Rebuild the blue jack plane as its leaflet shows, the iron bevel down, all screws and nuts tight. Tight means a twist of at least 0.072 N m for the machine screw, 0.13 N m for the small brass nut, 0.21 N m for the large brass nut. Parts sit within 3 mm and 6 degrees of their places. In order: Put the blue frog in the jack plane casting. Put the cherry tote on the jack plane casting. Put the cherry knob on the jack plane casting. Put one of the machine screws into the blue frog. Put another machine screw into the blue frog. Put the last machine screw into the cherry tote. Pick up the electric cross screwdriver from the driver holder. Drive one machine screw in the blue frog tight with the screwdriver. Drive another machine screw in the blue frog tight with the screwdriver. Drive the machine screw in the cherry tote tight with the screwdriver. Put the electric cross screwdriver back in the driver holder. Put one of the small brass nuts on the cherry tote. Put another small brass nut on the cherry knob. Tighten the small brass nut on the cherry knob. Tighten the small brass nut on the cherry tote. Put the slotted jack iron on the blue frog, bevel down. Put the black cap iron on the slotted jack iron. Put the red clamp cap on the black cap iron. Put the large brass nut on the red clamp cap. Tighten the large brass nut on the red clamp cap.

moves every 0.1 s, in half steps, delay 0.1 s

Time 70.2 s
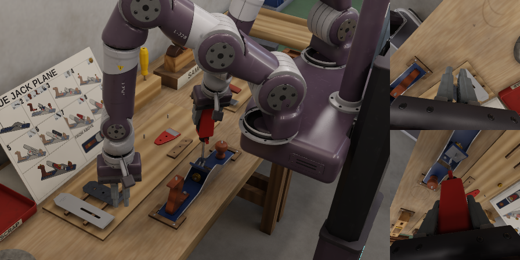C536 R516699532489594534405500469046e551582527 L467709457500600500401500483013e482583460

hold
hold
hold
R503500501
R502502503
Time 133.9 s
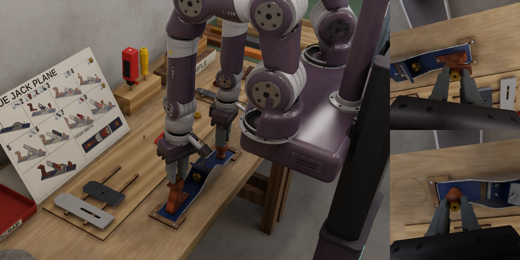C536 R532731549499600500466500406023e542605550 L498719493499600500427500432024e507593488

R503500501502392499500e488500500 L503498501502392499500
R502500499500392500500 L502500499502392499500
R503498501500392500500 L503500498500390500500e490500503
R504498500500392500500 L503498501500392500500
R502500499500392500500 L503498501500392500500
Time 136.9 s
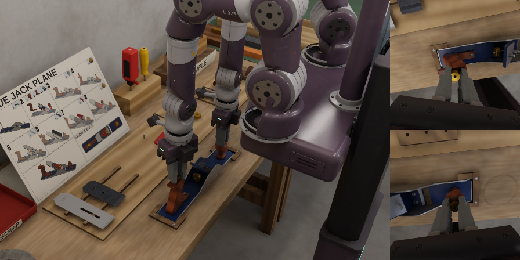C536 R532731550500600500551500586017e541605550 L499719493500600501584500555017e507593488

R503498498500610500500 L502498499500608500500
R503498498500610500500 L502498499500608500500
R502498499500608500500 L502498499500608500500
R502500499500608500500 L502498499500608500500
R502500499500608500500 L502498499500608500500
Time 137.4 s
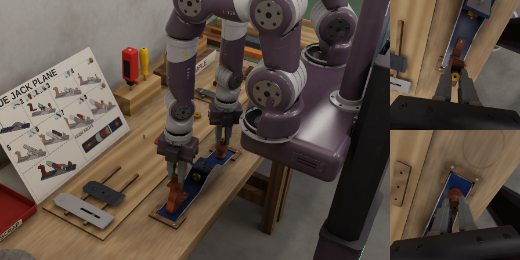C536 R532731550500600500600500500017e541605549 L499719493500600500590500456017e507593488

R502500499500608500500 L502498499501608502500
R502498499500608500500 L502498499501608502500
R502500499500608500500 L502498499498610501500
R502500499500608500500 L502498499498610501500
R502500499500608500500 L503498501500608500500
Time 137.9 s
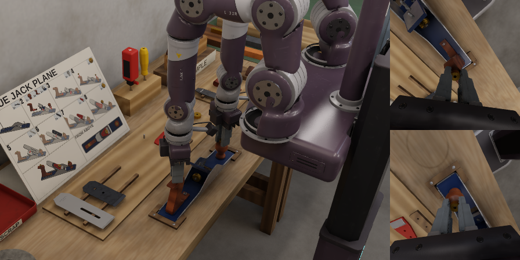C536 R532731549500600500551500414016e541605549 L499719493500600500507500400017e508593488

R502498499500608500500 L503498501500608500500e498500501
R500498500500608500500 L502498499500608500500
R500498500500608500500 L502498499500608500500
R500500500501610502500 L502498499500608500500
R502500499501610502500 L502498499498608501500
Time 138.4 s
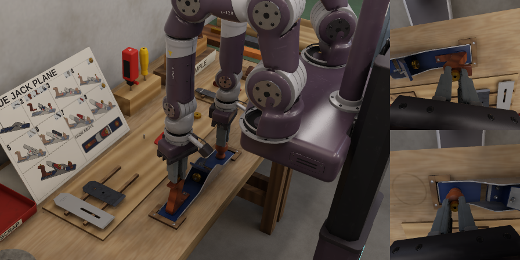C536 R532732549500600500452500412016e540605549 L499719493500600501418500443017e506593489

R502498499501608502500 L502498499498608501500
R502498499500608500500 L502498499500608500500
R502498499498608501500 L502498499501608502500
R500498500498608501500 L502498499501608502500
R501498502500608500500 L502498499498608501500
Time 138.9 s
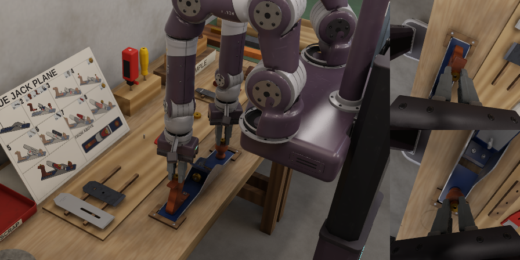C536 R532732549500600500400500496017e541605549 L499719493500600501409500541017e507593488

R501498502500608500500 L502498499498608501500
R503498501501608502500e518502499 L500498500499610503500
R503498501501608502500e520502498 L500498500501608502500
R503498501500608500500 L502498499500608500500
R503498501501596497500 L502496499500594500500
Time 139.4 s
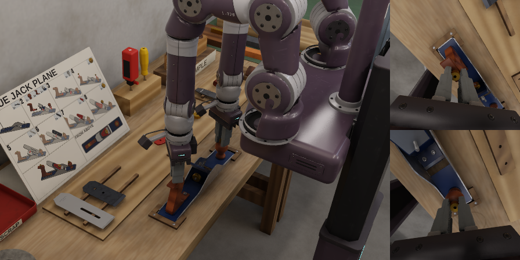C536 R532732549499600500446500584016e542605550 L499719493500600500489500599017e507593488

R503498501502554499500 L502496499500554500500
R503498501500516500500
hold
hold
R503498501500498500515 L502496499501498502515
R503498501500498500507 L502496499501498502507
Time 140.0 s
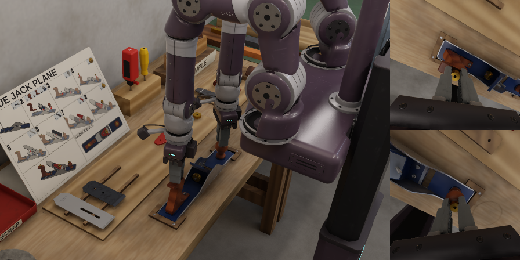C536 R532732549500600500478500598016e541605550 L499719493500600500524500597017e507593489

hold
L503498501
R502500499500486500500 L503500501500486500500
R502500499500444500500 L503500501500444500500
R502498499501408502500 L502498499500406500500
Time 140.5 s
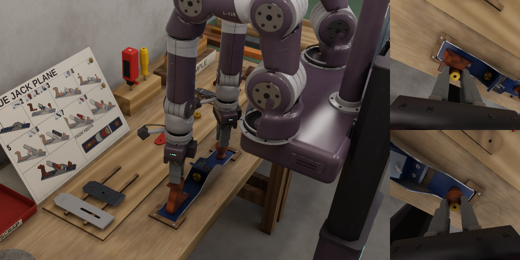C536 R532732550500600500474500596023e541605550 L499719493500600501519499598024e507593488

R503498501501392502500 L502498499500392500500
R503498501500390500500 L503498501500392500500
R502498499500390500500 L503498501500392500500
R502498499500392500500 L502498499500392500500
R502498499500392500500 L502500499500392500500
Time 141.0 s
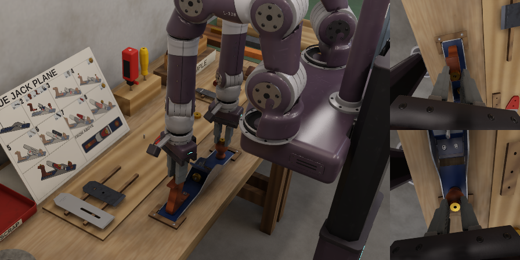C536 R532731549500600500405500533023e541605549 L499719493499600500430499572024e508592488

R502500499500392500500 L503500501502392499500
R502498499500392500500 L503498501502392499500
R503498501500392500500 L502498499500390500500
R503498501500392500500 L502498499500390500500
R503500501502392499500 L503498501500392500500
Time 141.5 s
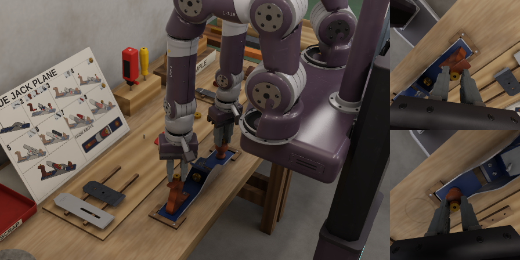C536 R532731549500600500424500435023e541605549 L498719493499600500403499476024e508593488

R503500501502392499500 L503498501502392499500
R502500499500392500500 L502500499502392499500
R500498500500392500500 L502500499500392500500e495500503
R502498499500392500500 L503498501500392500500
R504498500500392500500 L504498500500392500500
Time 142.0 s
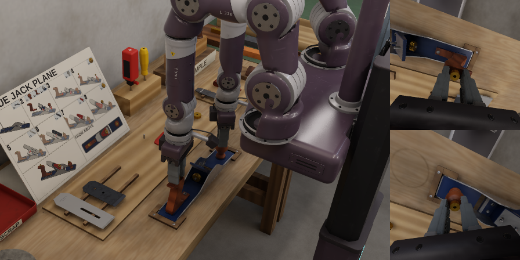C536 R531732549500600500516500401023e540605549 L498719493500600500471500404024e506592489

R504500500500392500500 L504498500500392500500
R502500499501392502500 L502498499502392499500
R500498500500390500500 L500498500502392499500
R503498501500390500500 L500498500500392500500
R501498502500392500500 L502498499500392500500
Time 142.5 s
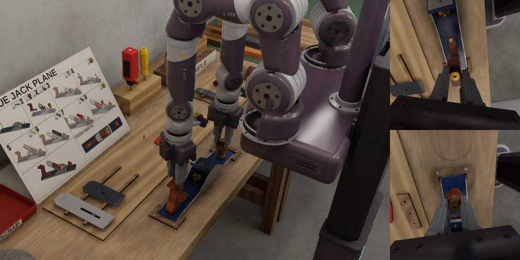C536 R532732549500600500593500464023e540605549 L499719493500600500568500426024e507593488

R500498500501392502500 L503498501500392500500
R503498498501392502500 L503498501500392500500
R503498498500392500500 L503498501501392502500
R500498500500392500500 L502498499501392502500
R501500502500392500500 L502498499500392500500
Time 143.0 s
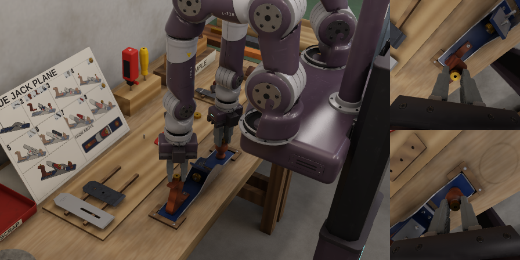C536 R532731549500600500578500562023e541605549 L499719493500600500598500521024e507593488

R503500501500406500500 L503500501500406500500
R503498501500446500500 L503500501500446500500
hold
hold
hold
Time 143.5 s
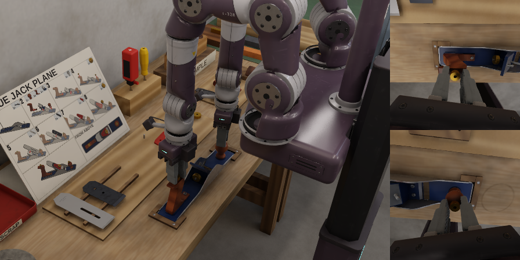C536 R532731550500600500524500597023e540605550 L499719493500600500565500576024e507593488

R502500499501502502484 L503498501500502500484
hold
R503498501500500500500
hold
R502498499500514500500 L502498499500514500500
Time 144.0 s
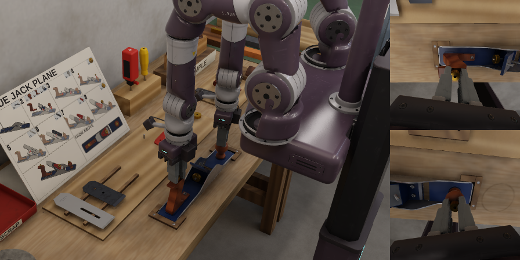C536 R532732549500600500525500597017e541605549 L499719493500600500565500576017e507593488

R502498499500556500500 L502498499500554500500
R502498499500592500500 L503498501500590500500
R502498499500606500500 L503498501500606500500
R502498499500608500500 L503498501501608502500
R502498499500608500500 L503498501501608502500
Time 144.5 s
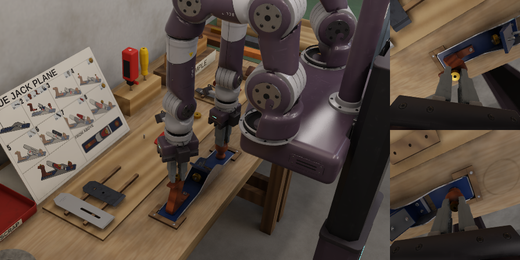C536 R532732550500600500574500567017e541605549 L499719493500600500596500527017e507593489

R502498499500610500500 L503498501500608500500
R502498499500610500500 L503498501500608500500
R502498499501608502500 L503498501500608500500
R502498499501608502500 L503498501500608500500
R502498499498608501500 L503498501500608500500
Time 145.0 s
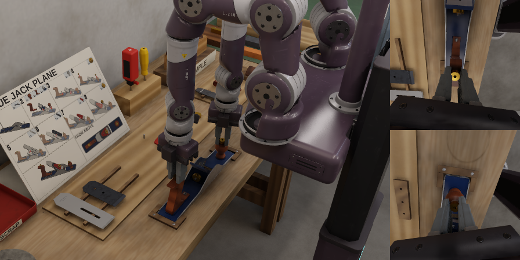C536 R532732550500600501596500471017e541605549 L499719493500600500573500432017e507593488

R502498499498610501500 L503498501500606500500
R502498499500610500500 L503498501500606500500
R500498500500608500500e516502500 L503498501499608503500e500500500
R500498500501606502500 L503498501501608502500
R502498499501608502500 L503498501500606500500
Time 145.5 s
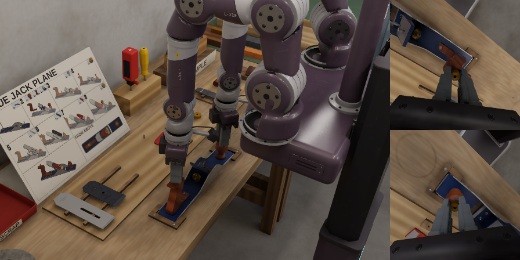C536 R532732549500600500524500403016e543605550 L498719493499600500480500402017e508593488

R502498499500608500500 L503498501499606498500
R502498499500608500500 L502498499498608501500
R502498499500608500500e507500501 L502498499499608503500e507500496
R502498499500608500500e503500501 L502498499500606500500e497498499
R502498499500610500500e503498501 L502498499500608500500e498498501
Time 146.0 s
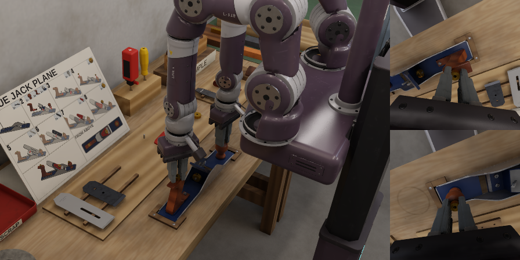C536 R532732549500600500430500429016e540605549 L499719493499600500406500466017e507593488

R500498500500610500500e503498501 L502498499498608501500e503498498
R500498500499610503500 L502498499498608501500
R500498500501608502500e503498501 L502498499501610502500e502498499
R502498499500602500500e497498499 L502498499501600502500e501498497
R502498499500578500500e501500502 L502498499500576500500e503498501
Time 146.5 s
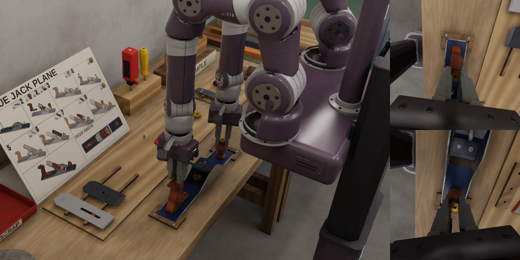C536 R532732549500600500403500524017e541605549 L499719493500600500422500563017e507593488

R502498499500552500500e503498501 L502498499498554501500e500498500
R503498501500536500500e503500501 L503498501500536500500e503500501
R503498501501526502500e502498499 L503498501500526500500e500498500
R503498501501520502500e551508501 L503498501500518500500e547508478
R502498499500516500500e549508502 L503498501500514500500e547508478
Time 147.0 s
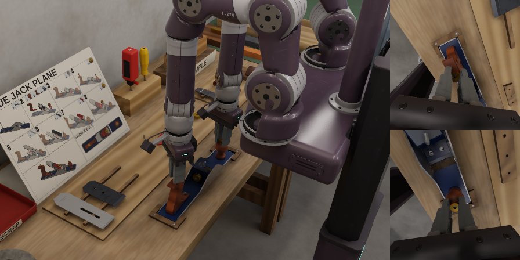C536 R532732549500600500426500567017e541605549 L499719493500600500461500592017e507593489

R502498499500514496500e482498501 L503498501501518502500e502500499
R502498499500514496500e523506501 L503496501501518497500e535506480
R500500500499514498500e540508502 L500498500499514498500
R503498501502514499500e544508500 L505496502502514499500
Re529508498
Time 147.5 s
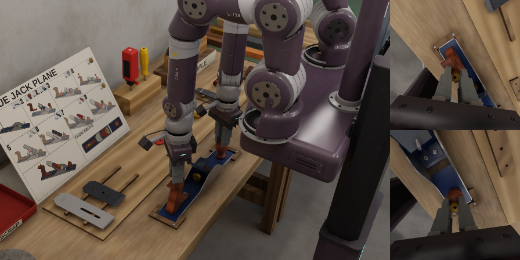C536 R532732549498600499436499577017e543605550 L498719493500600499473501596017e512594486

Re521506500
R500498500499500494500e522506502
Re523506501
R502498499e526508501
Re526508501
